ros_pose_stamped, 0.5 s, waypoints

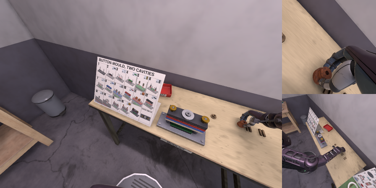R 617 -360 39, 0 -1 -100, 100 9 0, 21, tips 13 21 104, 20 55 106, 4 55 105, -8 34 50, -18 33 45. Base. Camera 125 31 556, 63 30 -72, 43 -90 0
pose: {position: {x: 0.6174, y: -0.3604, z: 0.0391}, orientation: {x: 0.673, y: 0.739, z: -0.003, w: 0.002}}
gripper: {position: 0.0211}
thumb: {thumb_x: 0.0126, thumb_y: 0.0212, thumb_z: 0.1043}
index: {index_x: 0.0200, index_y: 0.0553, index_z: 0.1057}
middle: {middle_x: 0.0045, middle_y: 0.0545, middle_z: 0.1053}
ring: {ring_x: -0.0081, ring_y: 0.0335, ring_z: 0.0500}
little: {little_x: -0.0176, little_y: 0.0330, little_z: 0.0450}
base: {forward: 0.0000, left: 0.0000, turn_left: 0.000}

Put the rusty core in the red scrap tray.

pose: {position: {x: 0.6145, y: -0.3481, z: 0.0852}, orientation: {x: 0.673, y: 0.739, z: -0.002, w: 0.002}}
gripper: {position: 0.0056}
thumb: {thumb_x: 0.0146, thumb_y: 0.0400, thumb_z: 0.0994}
index: {index_x: 0.0185, index_y: 0.0448, index_z: 0.1027}
middle: {middle_x: 0.0045, middle_y: 0.0480, middle_z: 0.1022}
ring: {ring_x: -0.0081, ring_y: 0.0345, ring_z: 0.0477}
little: {little_x: -0.0177, little_y: 0.0344, little_z: 0.0430}
base: {forward: -0.0001, left: 0.0000, turn_left: 0.000}
